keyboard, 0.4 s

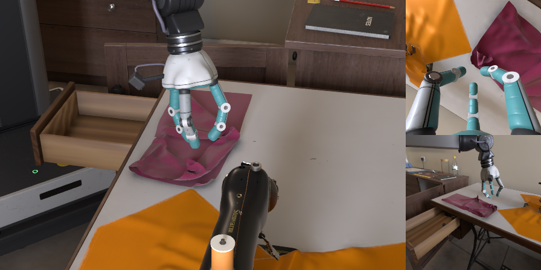R -9 610 942, 14 95 -28, 26 24 94, 32, tips 0 -24 147, 20 12 146, -21 12 146. Camera 1458, 0 54 84, 100 0 0

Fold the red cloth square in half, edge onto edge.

> a7 f2 w12 i2 e4 x6 thumb 0 4 0 index -3 -2 0 middle 3 -1 0
